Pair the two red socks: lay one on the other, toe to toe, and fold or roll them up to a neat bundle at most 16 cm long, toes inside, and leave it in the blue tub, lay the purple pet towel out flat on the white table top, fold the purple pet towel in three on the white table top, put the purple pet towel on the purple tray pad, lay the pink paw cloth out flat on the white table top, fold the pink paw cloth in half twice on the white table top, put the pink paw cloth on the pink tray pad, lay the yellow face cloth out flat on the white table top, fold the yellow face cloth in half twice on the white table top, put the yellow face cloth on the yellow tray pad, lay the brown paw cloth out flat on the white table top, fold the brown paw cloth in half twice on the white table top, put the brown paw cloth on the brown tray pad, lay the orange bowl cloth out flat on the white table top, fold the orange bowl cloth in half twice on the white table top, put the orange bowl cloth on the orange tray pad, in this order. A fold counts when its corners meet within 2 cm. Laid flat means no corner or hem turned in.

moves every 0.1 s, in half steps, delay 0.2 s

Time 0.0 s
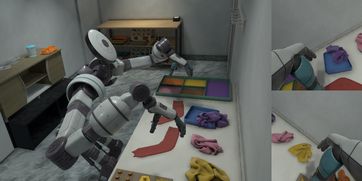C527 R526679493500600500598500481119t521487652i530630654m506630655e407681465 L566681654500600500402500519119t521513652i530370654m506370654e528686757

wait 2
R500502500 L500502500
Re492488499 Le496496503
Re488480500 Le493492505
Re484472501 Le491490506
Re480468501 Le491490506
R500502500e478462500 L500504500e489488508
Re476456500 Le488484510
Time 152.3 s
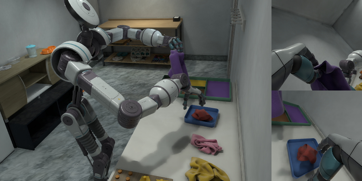C527 R583718614500600500595499532100t521498653i530619654m506618654e481669518 L568644682525549417486587547002t527451652i529427655m506431653e462631801

hold
hold
hold
hold
hold
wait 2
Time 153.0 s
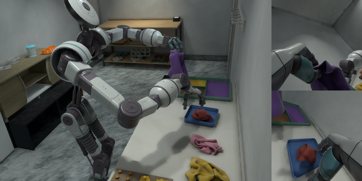C527 R583718614500600500595499532100t521498653i530619654m506618654e481669518 L568644682525549417486587547002t527451652i529427655m506431653e462631801

hold
R489498496502498498500t500502500i500498500m500499500
R476494492503494491500t500508501i500494501m500497500
R462490490506492487500t500503500i500496500
R452488492509488482500t500505500i500495500m500494500
R444486495511486480500i500496500m500495500
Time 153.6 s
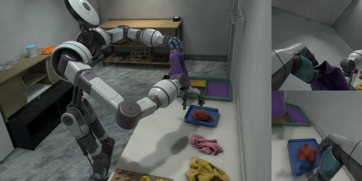C527 R580717613504600502594495535094t521502654i530615655m506616654e477669513 L568645682525549417486587547002t527451652i529427655m506431653e462631801

R443484498510486478500t500505500i500494500m500494500
R443482502510486478500t500507500i500492500m500493500
R444482506512484478500t500509500i500491500m500491500
R444480508514484477500t500511500i500495500m500490500
R443482510515482479500t500503500i500495500m500495500
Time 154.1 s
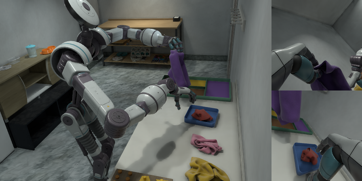C527 R566712613523597512586474545078t521509653i530606655m506607654e461673501 L568644682525549417486587547002t527451652i529427655m506431653e462631801

R444480518515482479500t500503500i500496500m500496500
R446478528517480479500t500499500i500499500m500499500
R450478537519480479500t500509499i500495499m500496499
R453476545519480479500t500500499i500499500m500499500
R454476551519480480500t500501500i500499500
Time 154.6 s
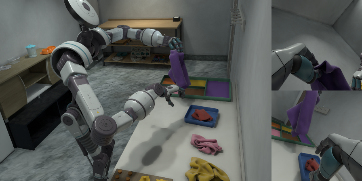C527 R552706618538588529570452553064t522515653i530600655m506599654e446677494 L568644682525549417486587547002t527451652i529427655m506431653e462631801

R458478550517482483500
R467482544514486485500
R480486534510490488500
R489492518
hold
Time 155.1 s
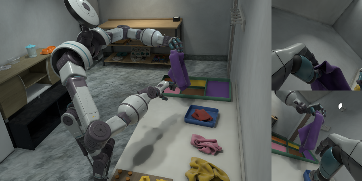C527 R542700631545576547553435554061t521517653i530598655m506598654e441684496 L568644682525549417486587547002t527451652i529427655m506431653e462631801

hold
hold
R500500500500498500500
hold
R498500502502500502500
R496502503503500506500
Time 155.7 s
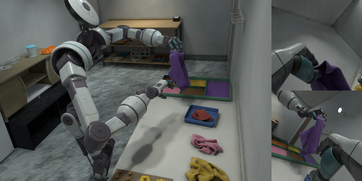C527 R541699632546574549551433554061t521517653i530598655m506598654e441684496 L568644682525549417486587547002t527451652i529427655m506431653e462630801

R495502505505500507500
R493502505506500509500
R489506506508498513500
R487504508511498514500e496504501
R483504509513498518500
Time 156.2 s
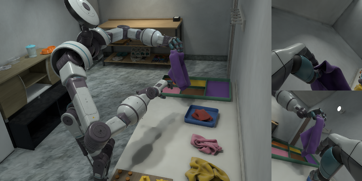C527 R540700634541575552555434552061t521517653i530598655m506598654e441684496 L568644682525549417486587547002t527451652i529427655m506431653e462631801

R480504512514498522500
R480502512516498524500e496506501
R478504514519498525500
R476504514519498529500
R476496514520500531500e496502501
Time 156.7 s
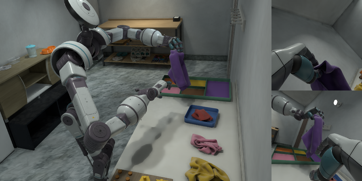C527 R534701637526574562566439544061t521517653i530598655m506598654e440685496 L568645682525549417486587547002t527451652i529427655m506431653e462631801

R474498515522498533500e492508503
R471498517525498536500
R472494515527498538500
R472490515527498540500e494504501
R474488515528500542500
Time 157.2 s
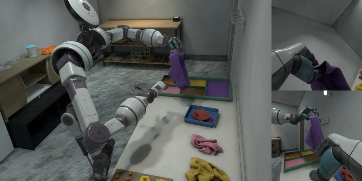C527 R526700642504564577582454534061t521517653i530598655m506598654e439686496 L568644682525549417486587547002t527451652i529427655m506431653e462631801

R472486517528500544500
R474482515530498546500e496502499
R476480512531498547500
R479480510531500549500
R481476507533500549500
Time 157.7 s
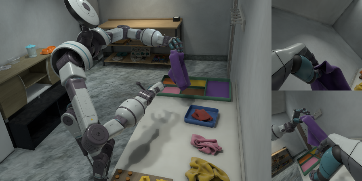C527 R518695646482539590595482527061t521517653i530598655m506598654e437688497 L568644682525549417486587547002t527451652i529427655m506431653e462631801

R483474507533500551500e494504501
R487474504534500553500e496504501
R492472501534498555500e494506501
R496474499534498555500e492508503
R500472498534500555500e492506503
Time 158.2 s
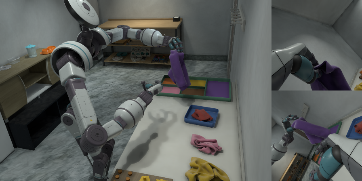C527 R514687648473500596594520527061t521517653i530598655m506598654e435689497 L568644682525549417486587547002t527451652i529427655m506431653e462631801

R501476496534500557500e490508504
R505478493534500557500e490508504
R510480490532500557500
R514484489532500557500e492508503
R516486489534500557500e492508501
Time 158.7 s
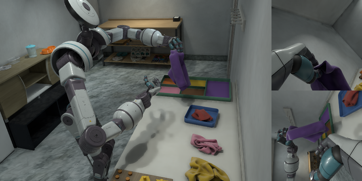C527 R515678646483458589574554539061t521517653i530598655m506598654e433691498 L568644682525549417486587547002t527451652i529427655m506431653e462630801

R518490487534500557500
R518494487532498557500e490506502
R518498485532498555500e494502499
R522502484532500555500
R522508484530500556500e492508501
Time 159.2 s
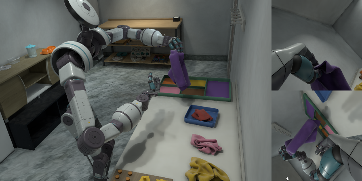C527 R520674642512432573540570559061t521517653i530598655m506598654e431692498 L568644682525549417486587547002t527451652i529427655m506431653e462630801

R520508486530498554500
R520510486529498552500e494502501
R518516487529498550500
R518516487527498548500e494502501
R514522489527498548500e494504501
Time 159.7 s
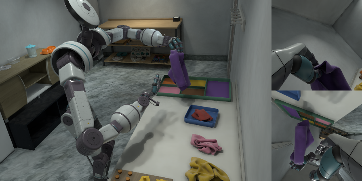C527 R528676638547430553505563578061t521517653i530598655m506598654e428694499 L568644682525549417486587547002t527451652i529427655m506431653e462630802

R514520489526500546500e496502501
R513522492526500544500
R509522492524498543500
R507522495521498539500e496502499
R507522495521498537500
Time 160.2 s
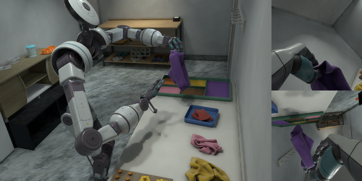C527 R533682634574444539482539590061t521517653i530598655m506598654e426696499 L568644682525549417486587547002t527451652i529427655m506431653e462631801

R507522495520498535500
R505520495520498533500e496502501
R504518497517498529500
R502518498515498526500e496500501
R500518498514500524500e496502501
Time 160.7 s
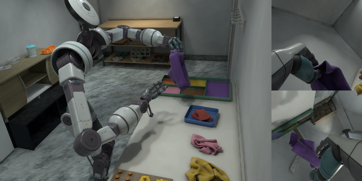C527 R535689633588465532471514595061t521517653i530598655m506598654e426696499 L568644682525549417486587547002t527451652i529427655m506431653e462631801

R500516498514500522500
R500514500512498520500
R500510500509498517500
R500510500506500513500
R500508500506500509500
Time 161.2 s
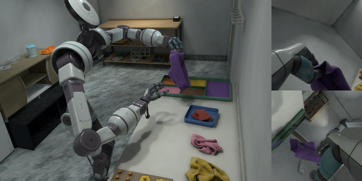C527 R535693632593478529469497595061t521517653i530598655m506598654e425696499 L568644682525549417486587547002t527451652i529427655m506431653e462631801

R500504500505500507500
hold
hold
hold
hold
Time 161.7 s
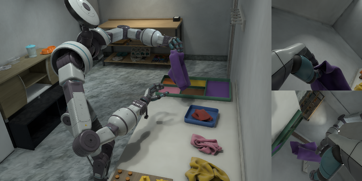C527 R535695632595485529470490595061t521517653i530598655m506598654e424698500 L568644682525549417486587547002t527451652i529427655m506431653e462631801

Rt500501500 L501500492500496500500
Ri500499500m500499500 L503500481500494500500
Rt500503500i500498500 L504500467500490500500e510498496
Rt500501500i500499500e503492495 L509500458500488500500
Rt500503500i500498500m500499500 L510498452500486500500
Rt500508499i500495499m500497499 L510500450500484500500
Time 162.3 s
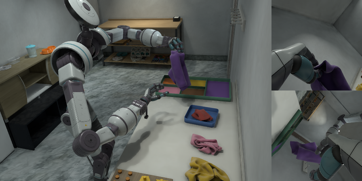C527 R535695632595485529470490595058t521519653i530597655m506597654e424697500 L569645677529550418483587547002t527451652i529427655m506431653e464631801

Rt500501500i500499500m500499500 L510504450500482500500
Rt500505500i500496500m500498500 L510498450500484498500
Rt500498501i500501501 L510498450500484498500
Rt500499500i500499500 L510498450500484500500
Rm500499500 L509498448500484500500
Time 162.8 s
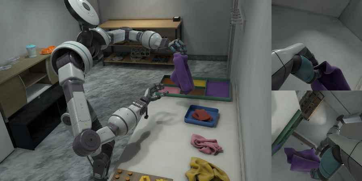C527 R535695632595485529470490595050t522524653i530594654m506595654e424697500 L573644664540550423477587544002t527451652i529427655m506431653e469637798

Rt500501500i500499500m500499500 L509498448500484498500
Rt500503500i500499500 L509500448500484498500
Rt500507499i500496500m500499500 L510498450500484500500
Rt500501500i500499500m500498500 L511498449498482500500
Rt500504500i500497500 L511498449498482498500
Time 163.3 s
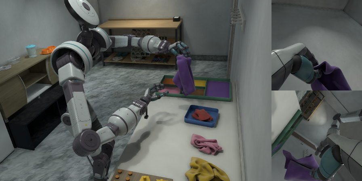C527 R535695632595485529470490595049t522524653i530593655m506594654e424697500 L575644651550550430471586541002t527451652i529427655m506431653e475657789

Rt500498500i501500500m500498500 L512502451500484498500
Rt500499500 L511498458500486498500
L508500464500488498500
L505500473500490498500
Ri499500500
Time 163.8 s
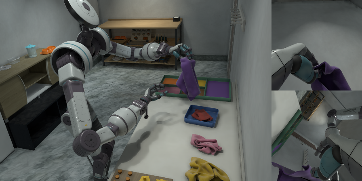C527 R535695632595485529470490595045t521526653i530591655m506591654e424697500 L579645639559550437466586537002t526451652i529427655m506431653e481680772

L499500496
hold
L500500500
hold
hold
